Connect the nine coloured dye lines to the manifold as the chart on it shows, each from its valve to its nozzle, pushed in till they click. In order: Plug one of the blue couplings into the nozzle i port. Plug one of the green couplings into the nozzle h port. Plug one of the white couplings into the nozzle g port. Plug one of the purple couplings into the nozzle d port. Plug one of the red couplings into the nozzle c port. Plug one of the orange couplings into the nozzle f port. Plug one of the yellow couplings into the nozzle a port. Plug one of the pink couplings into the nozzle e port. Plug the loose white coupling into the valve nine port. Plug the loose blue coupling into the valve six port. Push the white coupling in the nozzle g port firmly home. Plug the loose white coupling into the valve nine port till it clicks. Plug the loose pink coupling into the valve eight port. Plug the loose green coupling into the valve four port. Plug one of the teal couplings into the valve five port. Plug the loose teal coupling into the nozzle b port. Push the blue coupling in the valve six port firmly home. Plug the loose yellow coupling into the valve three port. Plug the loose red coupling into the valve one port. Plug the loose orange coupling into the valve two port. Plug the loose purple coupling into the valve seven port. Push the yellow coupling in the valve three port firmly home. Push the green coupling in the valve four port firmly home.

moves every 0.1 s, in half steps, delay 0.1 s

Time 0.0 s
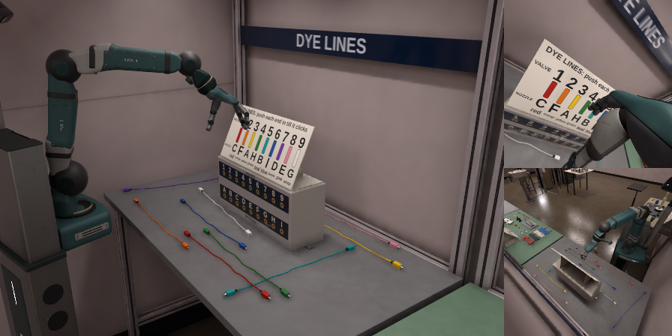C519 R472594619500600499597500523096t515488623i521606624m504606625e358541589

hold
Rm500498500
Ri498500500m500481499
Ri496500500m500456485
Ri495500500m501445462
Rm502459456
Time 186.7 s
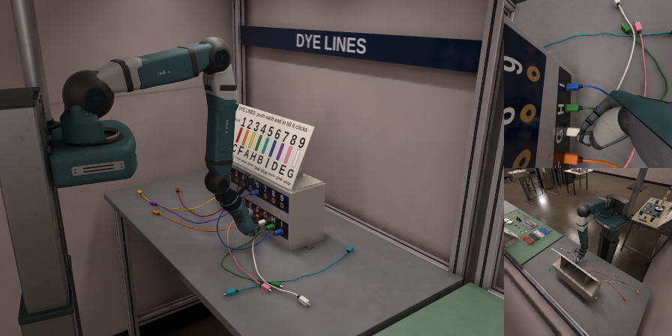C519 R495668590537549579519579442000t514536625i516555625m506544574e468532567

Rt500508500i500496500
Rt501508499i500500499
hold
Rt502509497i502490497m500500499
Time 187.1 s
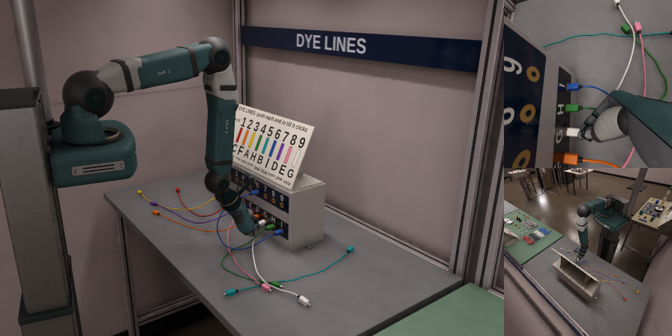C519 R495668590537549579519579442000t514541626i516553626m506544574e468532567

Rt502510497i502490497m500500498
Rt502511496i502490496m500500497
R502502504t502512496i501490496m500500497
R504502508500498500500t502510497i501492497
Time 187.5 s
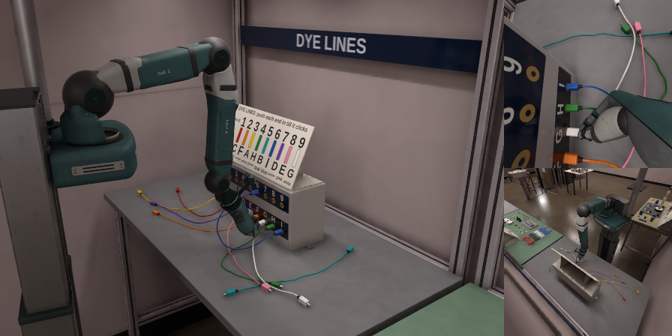C519 R495668590537549579519579442000t514542625i518551625m506544572e468532567

R506502508
R509500508i501492497
R512500510
R514500512
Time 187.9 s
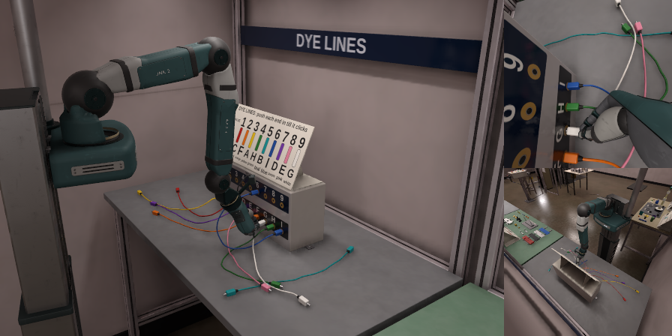C519 R495668590537550579519579441000t513542625i517552626m506544571e467532567

R515500513
R517502514
hold
R515500513
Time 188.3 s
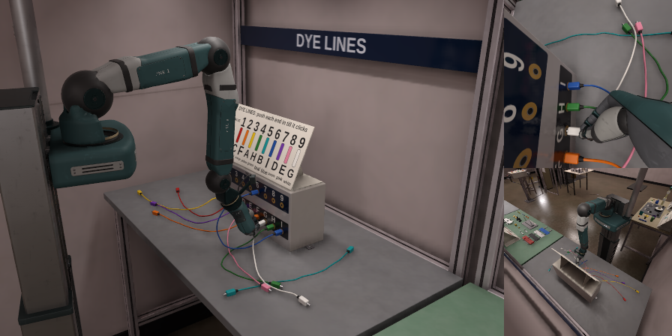C519 R496668590536550579519579441000t513543625i516552626m506544571e467532567

hold
Ri502489496
Ri502490497
hold
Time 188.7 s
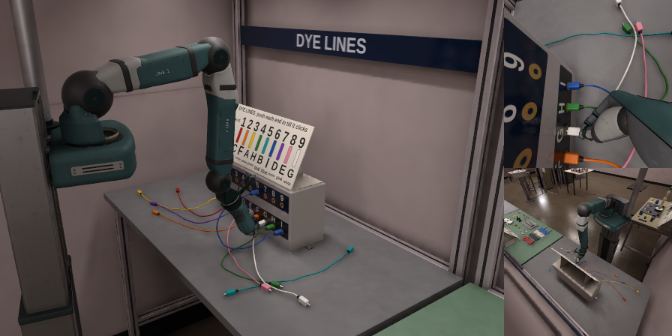C519 R496668590536550579519579441000t513543625i516553626m506544571e467532567

R514500512
R511500509t503510497i502489496
R505500507t503509497i501490496
R503500505t503501499i500498499m500500501
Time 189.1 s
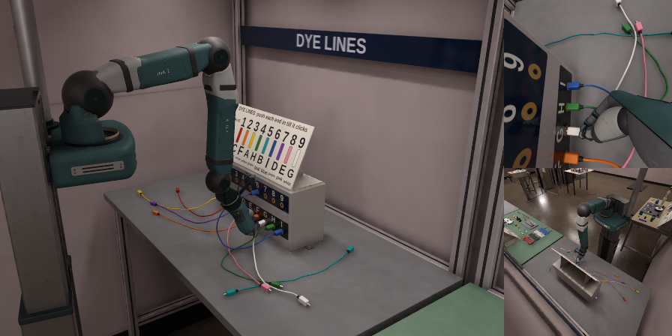C519 R495668590537550579519579441000t513543625i517552626m506544571e467532567

R503500503501500498500t502489500i499509500m500500503
R502500501t502485500i498514500
Rt502486500i499515500m500500503
R497502500i499511499
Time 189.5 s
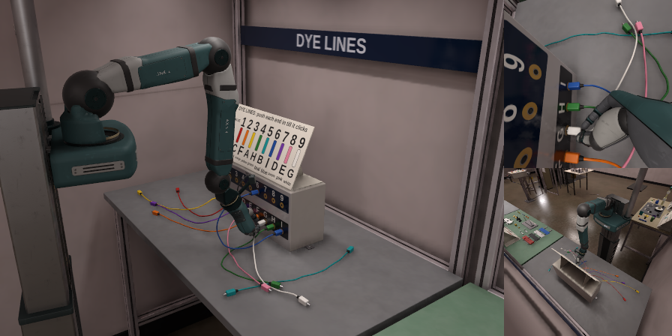C519 R496668591537549579519579442005t515532625i515561626m506544573e468532567

Ri500504500
R497500497
hold
Rm499500501
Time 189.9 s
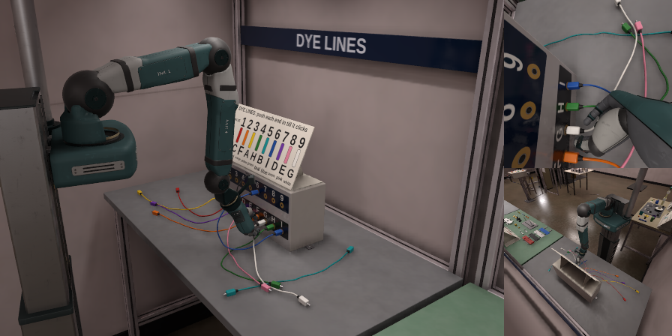C519 R495668590537549579519579442014t515527625i515568625m506543575e467533567

hold
hold
Ri500499500
R502502501504498493500m500501500
R505506504511496478500
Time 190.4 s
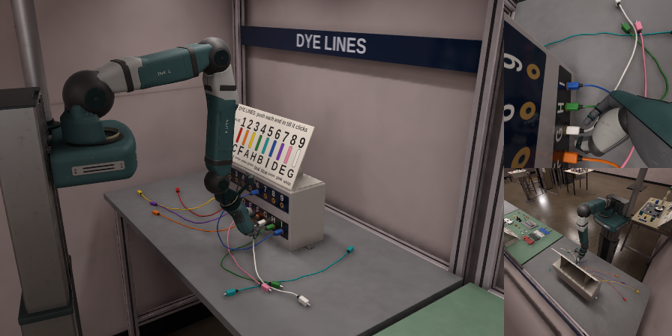C519 R495668590537548579520579442014t515527625i515567626m506543575e467533567

R509510508520494464500t500506500i500494500m500500499
R511510509523494457500
R509508508519496461500i500494500
R505504507511498478500t500503500i501493500
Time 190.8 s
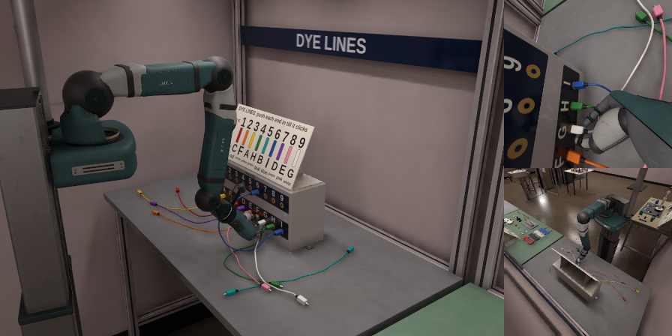C519 R497669592544527586543578454007t515531625i515563626m506543574e469545568

R503500505t500503499i501496499
Rt501515495i503484494m500500498
R503498505500500500500t503527490i505473489m501500497
Rt504531487i506469486
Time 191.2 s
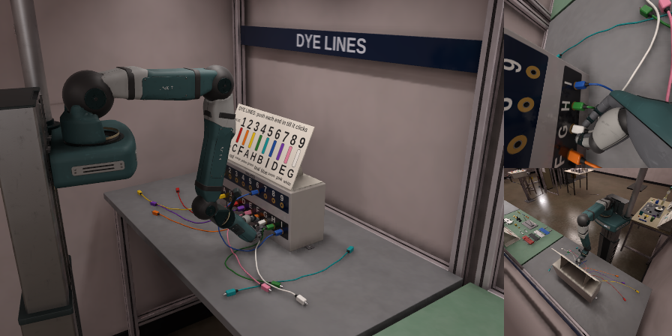C519 R497669592545521587547577457003t515533624i516560625m506543573e469551568

Rm500500497
Ri506471486m500500497
Rm500500497
Rm500500497
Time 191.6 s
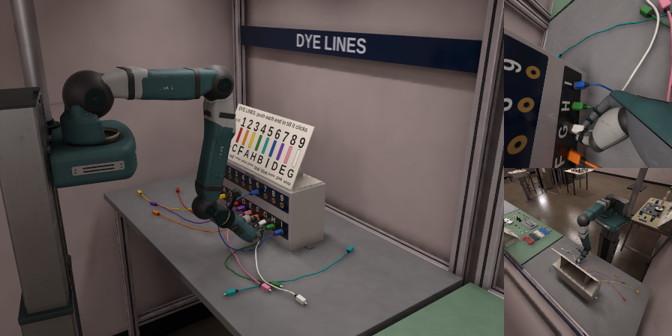C519 R497669592545521587547577457001t516535624i516559625m506544569e469551568

hold
Rm500500497
hold
Rt502530486i506469484m500500497
R502496507t503533484i507466482m500500497
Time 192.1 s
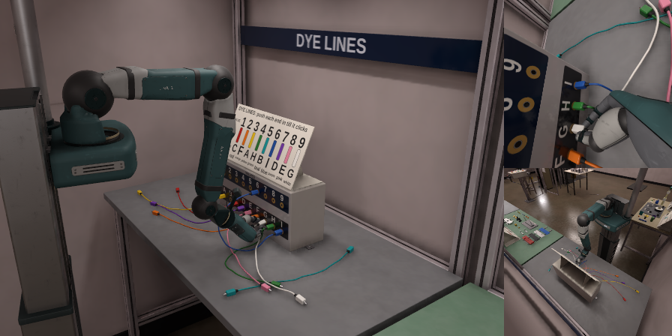C519 R497669592545521587547577457001t517535624i516559625m507544566e469551568

R504492508500498500500
R507492511t503533484m500501498
R511492515
R514492514
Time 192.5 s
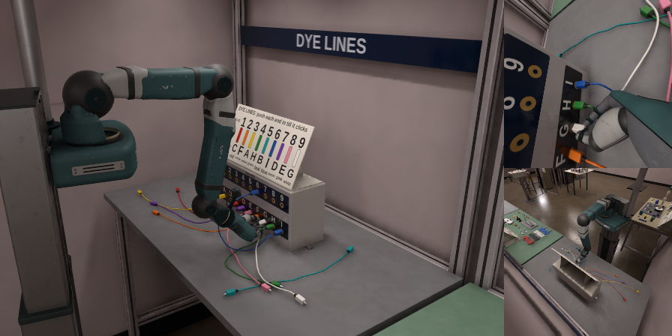C519 R497669592544522587547577457001t517536624i516559625m507544564e469550568

R516494516
R517494517
R519492518
hold
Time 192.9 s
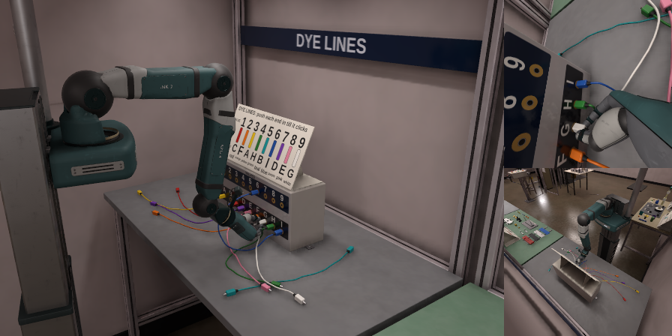C519 R497669593544522587547577457001t518537624i516560625m507545563e469549568

hold
R519494518
hold
hold
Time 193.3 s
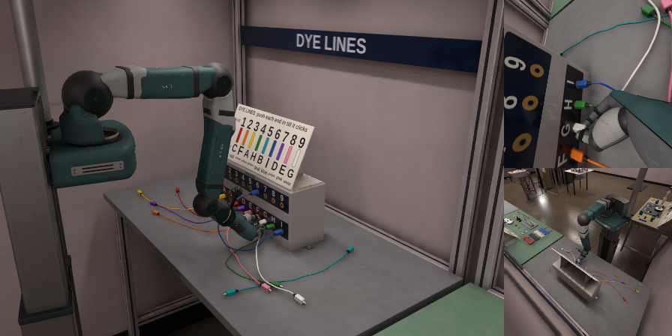C519 R497669593544522587547577457001t517537624i516560626m507545563e469549568

hold
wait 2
R512496513t502529486i507468484m500499500
R508496509t500516494i503482493m500500502
R506498505t498499500i500498499m500499506
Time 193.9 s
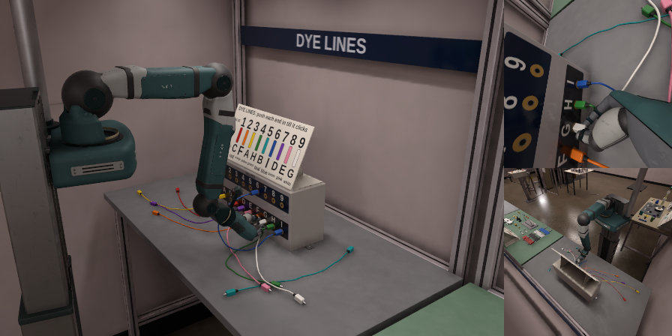C519 R497669593544522587547577457001t517537624i516560626m507545563e469549568

R505500504t498493501i500504500m500499506
R503500503t498492501i500504500m499499506
R498500499500500500500t498493501i500504500m499500504
R486498486t499497500m499500505
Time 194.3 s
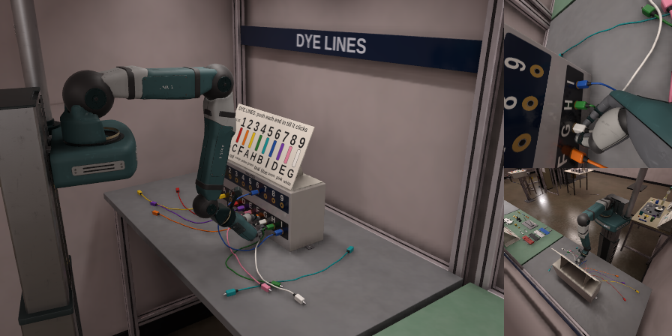C519 R498669593544521587548577457007t516531624i515563626m507544569e469550568

R473490470498500499500t499500500m500500506
R476464457491498492500t500501500m500501506
R489436451480492486500t500498500i499502500m500500502
R506420465470480477500m500500499
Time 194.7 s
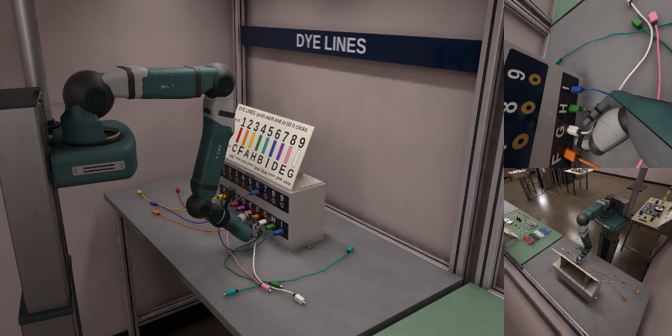C519 R494665587545523587550574455011t515529625i515566626m506543576e470548566

R517416483459470471500i500501500
R521422491455466470500m500500498
R521430494455466470500
R520438488453466468500
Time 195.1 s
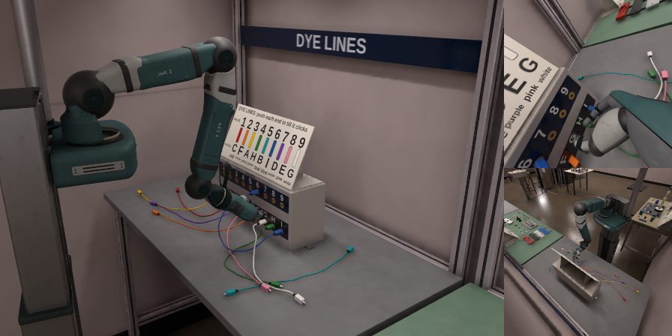C519 R496648581534540585572548449014t515527625i515567626m506544575e471530559

R518448479453468468500
R517456470452470470500
R518462463449472470500
R516472456448472472500
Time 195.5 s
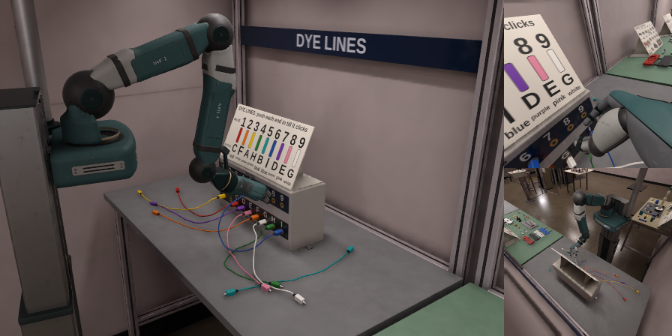C519 R500637576526563574590511459014t515527625i515567626m506544575e470516552

R514482449447474473500
R509492442445476475500
R506502440444476476500
R501514440446476478500
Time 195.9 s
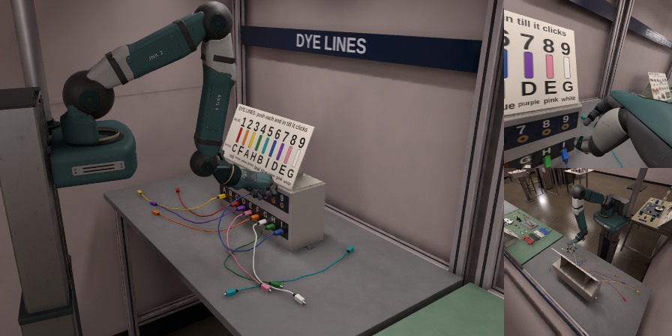C519 R503633564528583549596479480014t515527625i515567626m506544575e470510544

R498524441444476479500
R497530442443476481500
R494534445443476481500
R491538448443476481500
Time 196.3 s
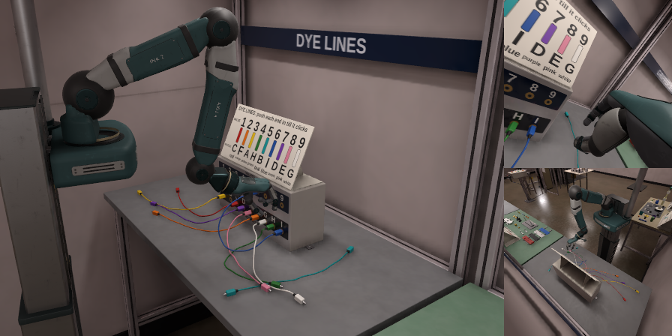C519 R503638550536592517592462511014t515527625i515567626m506544575e474515538

R492540451442476482500
R490542453442476485500
R488544453441476487500
R488544453441476487500
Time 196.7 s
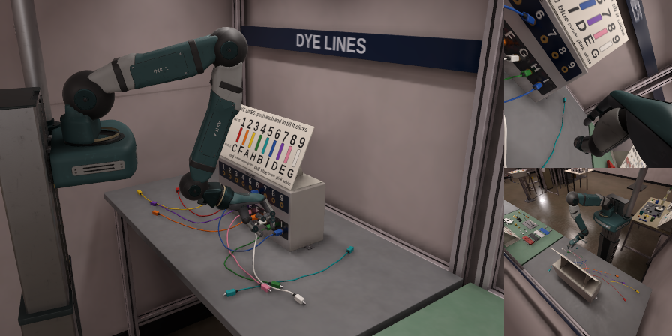C519 R501647538548586485581462545014t515527625i515567626m506544575e479526534

R488548453441478487500
R487560444444484489500
R486572439452490491500
R491572455471496494500
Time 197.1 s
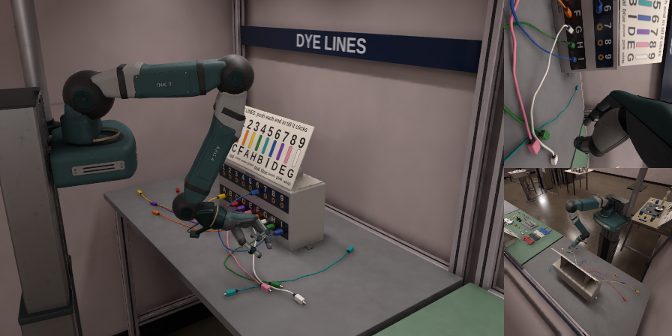C519 R499658526561568459569481570014t515527625i515567626m506544575e483543528

R497562476488500498500
R501536490497502500500
hold
hold
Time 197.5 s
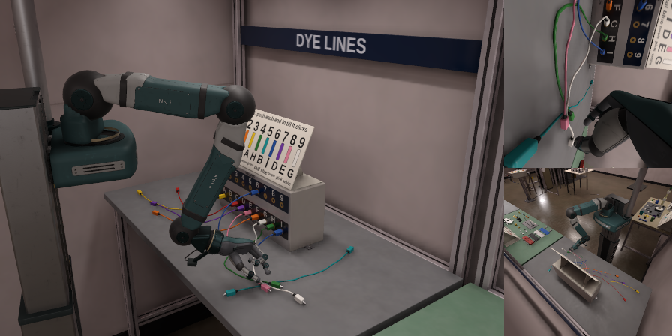C519 R498670519563560451568489573014t515527625i515567626m506544575e483557524

hold
hold
R518492491500504500500
R539484478500506500500
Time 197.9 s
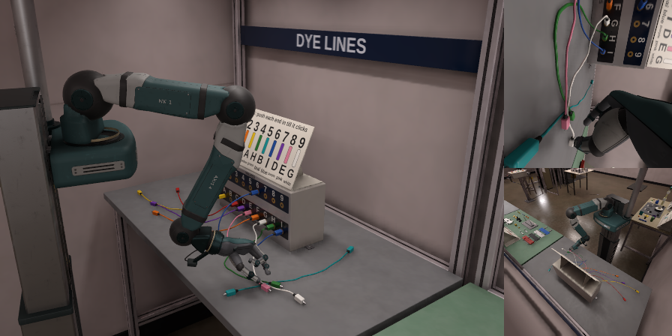C519 R498670519563560451568489572014t515527625i515567626m506544575e483557524

R560480467497508503500
R577478458495508506500
R590480453492508509500
R590490453492506509500
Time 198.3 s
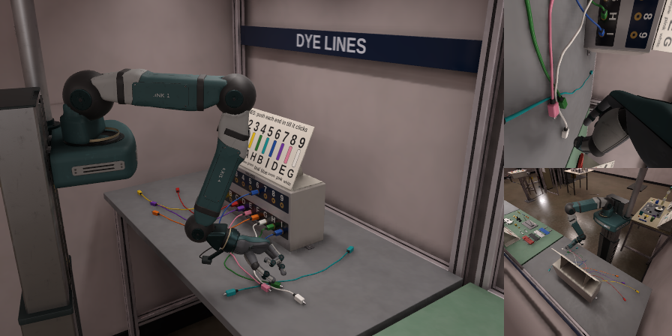C519 R511666512559560446572492569014t515527625i515567626m506544575e484548518

R565514466495504506500
R537534481
R515526494502502501500
R503510500
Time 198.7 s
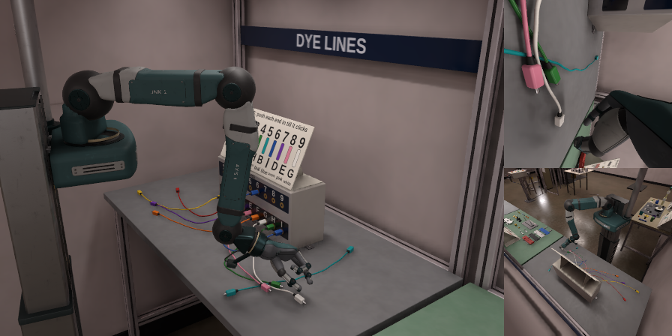C519 R525669504554561442575498567014t515527625i515567626m506544575e483546513

hold
hold
hold
R488510511505500512500
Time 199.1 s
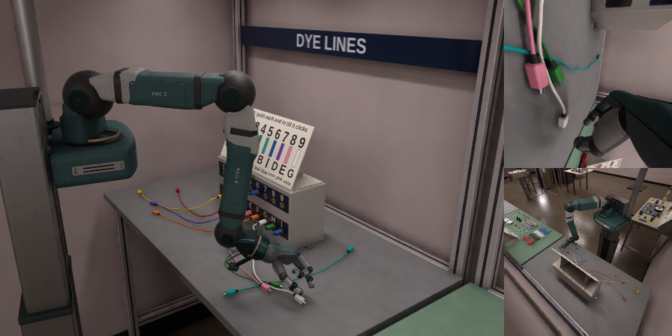C519 R525670504554561442575497566014t515527625i515567626m506544575e483547513

R476522519511502525500
R479528516511502525500
R487528510507502519500t500506500i500495500
R495524506505502512500
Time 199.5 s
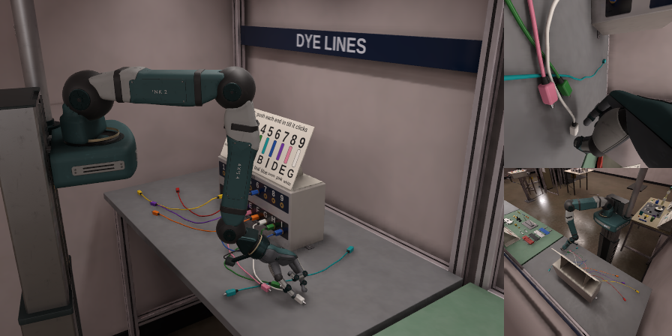C519 R521675507543572445576505565014t515527625i515567626m506544575e483545515

R496518505t500506500i500494500
R497510503t500505500i500494500
Rt500505500i500494500
Rt500501500i500497500
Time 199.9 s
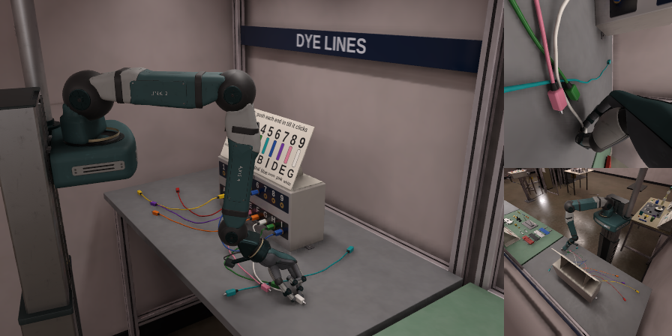C519 R520679508540574446576506565004t515533625i515560626m506544574e483547515

Rt501511496i502488496m500500498
Rt502522491i504478490m500500497
Rt504530486i506472485m500500497
Rm500500497
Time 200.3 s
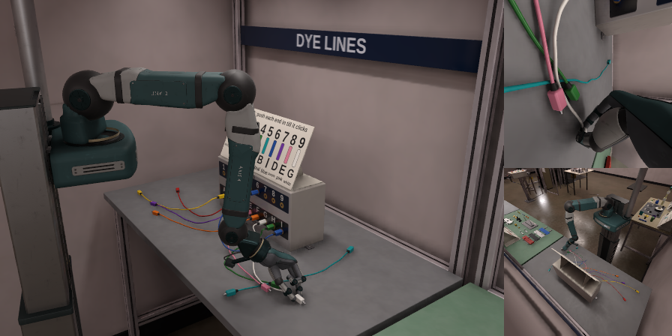C519 R520679508540574446576506565001t515535624i516558625m506544572e483547515

Ri506472486m500500497
R500496500m500500497
R500478500m500500497
R497454503498498499500
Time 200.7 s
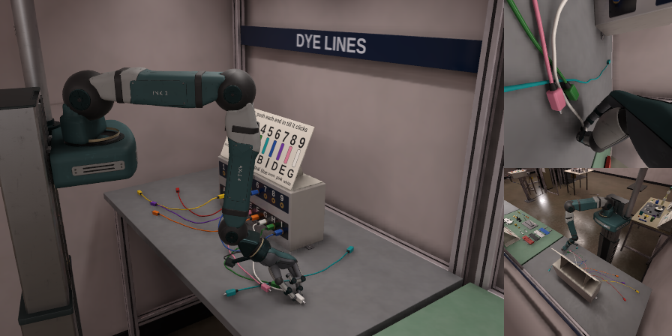C519 R521678508540574446576506565000t515536624i516558625m506544569e483547515

R490432518494490500500m500500497
R483418535489482504500
R477416552479470506500m500500497
R474420559469458505500
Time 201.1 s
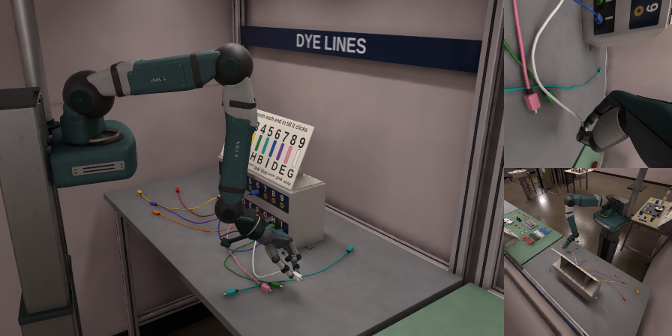C519 R518662514544571446569512572000t515536624i516558625m506544566e482533519

R473426563464452506500i506471486m500501497
R471432565464450506500
R469438565465448504500
R469444568466448503500
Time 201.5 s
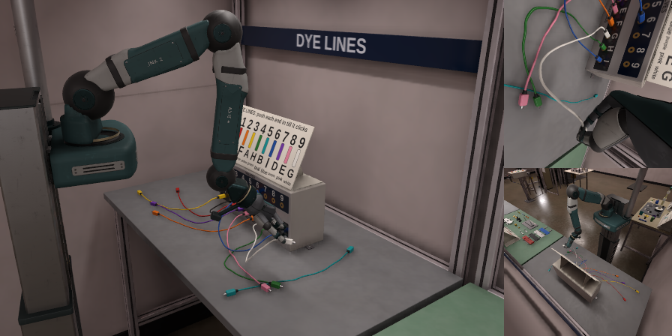C519 R512645528562559448538535586001t515536624i516559625m506545563e476515529

R468452569467448501500
R468462572469446500500
R466476574470446498500
R467488577470446498500
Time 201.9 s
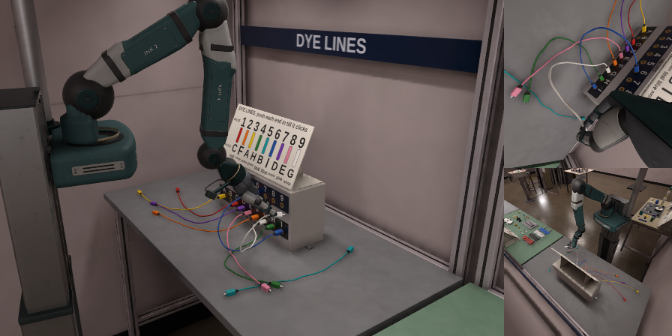C519 R506635544580548464503557582001t515536624i516559625m506545563e468504540

R465504578471446497500
R467516579473446495500
R476530584478450495500
R490540583483460496500
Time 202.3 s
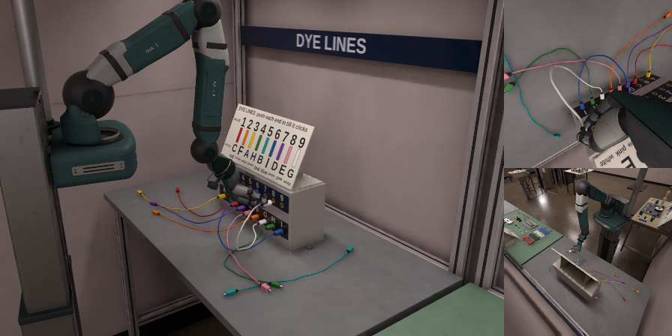C519 R499637562591540490475573563001t515536624i516559625m506545563e463503552

R509540557491478498500
R526534528497494500500
R526522509
R517512504
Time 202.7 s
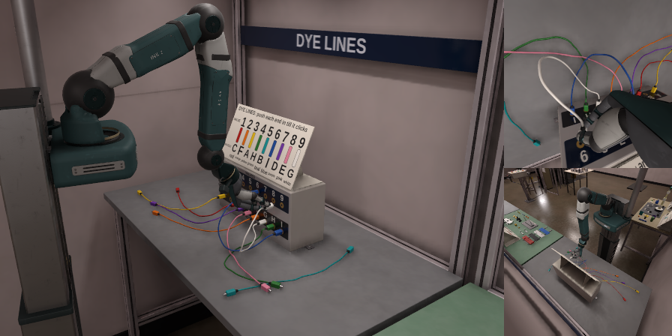C519 R503645572593538500468578554001t515536624i516559625m506545563e464511559

R506506502
hold
hold
hold
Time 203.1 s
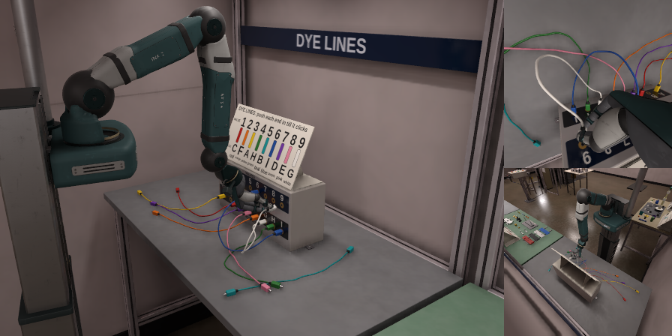C519 R504646573592538500468578554001t515536624i516559625m506545563e465513560

Rt503527488i506470485
R500500500500500500500
hold
hold
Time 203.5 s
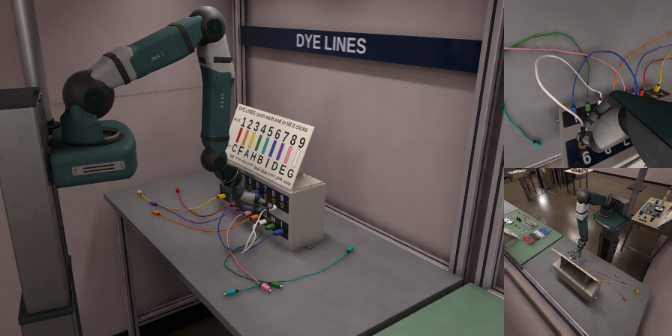C519 R504646573592538500468578554001t515536624i516558625m506545563e465513560

R509498502499500502500
R515496504496498502500
R513498506
R512500508
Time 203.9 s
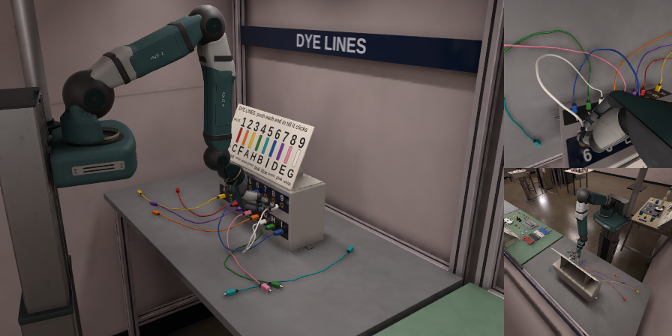C519 R506645573592539500467578553001t515536624i516558625m506545563e465512559

R510500506
R510498506
R512498508
R512498508
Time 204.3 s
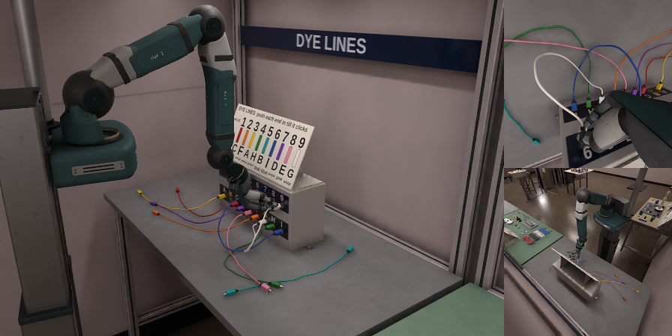C519 R508645574592539500467578553001t515536624i516559625m506545563e465512559

R512498508
R510498506
hold
hold
R513498506t504531486i507466482
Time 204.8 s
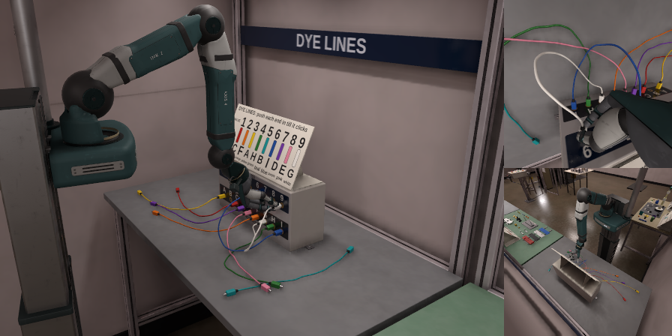C519 R508645575592539500466578553001t515536624i516559625m506545563e464512559

R516498509t504532485i507465481
R518496510t504532484
R521496510
R522496511
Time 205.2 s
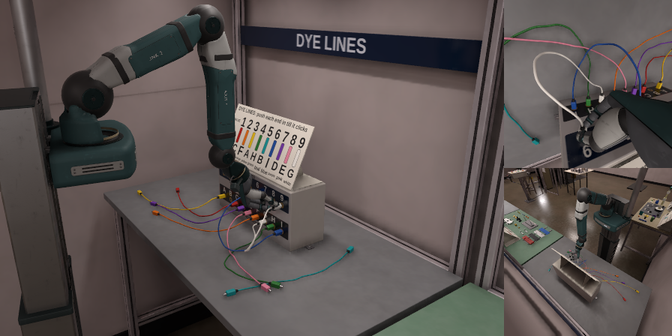C519 R509645575592540500466578552001t516536624i516558625m506545563e464512559

R524498512t504533483i507466481
hold
hold
R518496507
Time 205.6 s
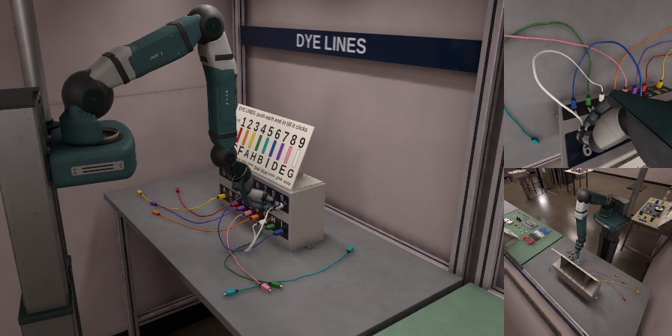C519 R510645576592540500466578552000t516537623i516559625m506545563e464512559

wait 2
R512496505t501517494i503481493
R507498501t499500500i500499500
R506498500t500498500i500502500
R501498498t500496500i499503500
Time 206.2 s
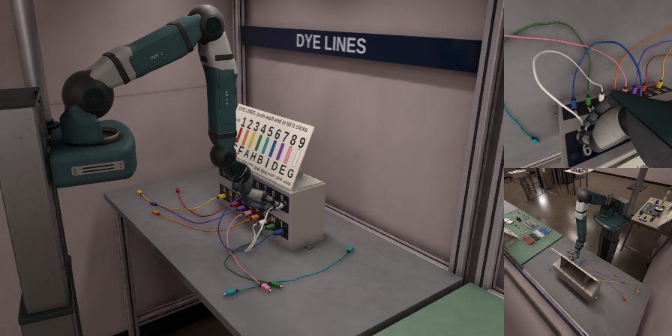C519 R509645576592540500466578552001t516536624i516560626m506545563e465512559

Rt500494500i500503499m500500502
R495500496m500497504
R478496492500498500500i500502499m500499505
R459488486t499498501i499501500m500499508
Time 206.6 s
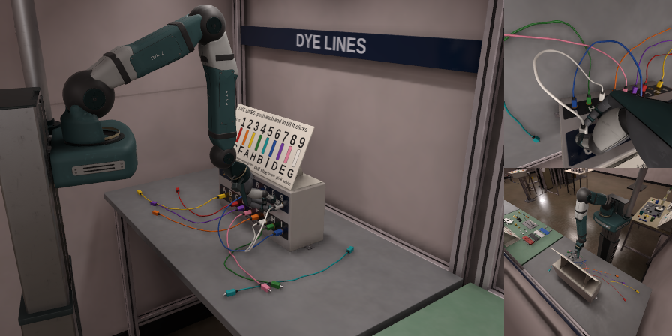C519 R509645575592539500467578553008t516531624i516564625m506544564e465512559

R448466485506502500500i499500500
R445446482513510500500t500497500i500502500m500500505
R461452462521526502500t500497500
R484474442531542503500m500500502
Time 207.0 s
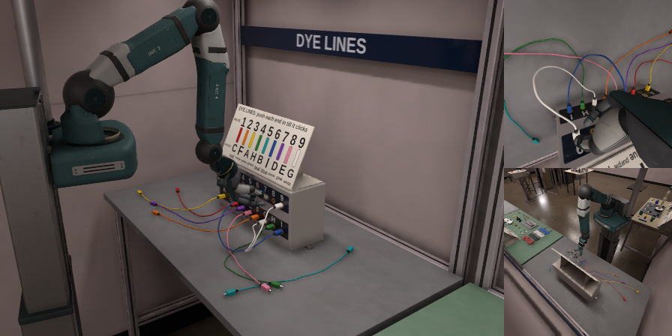C519 R499638572592539499468576557011t515529624i515566625m506543572e460505559

R500504429536552501500
R504530424536552501500
R504542427536552501500
R504546427537552500500
